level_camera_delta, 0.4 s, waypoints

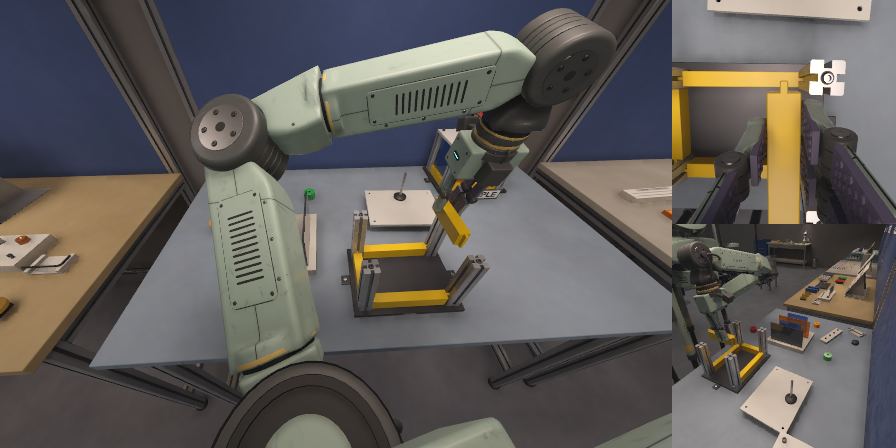R 222 283 343, -2 98 22, 100 1 7, 21. Base. Camera 500, 0 70 71, 100 0 0

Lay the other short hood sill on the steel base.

R538513498500502499490
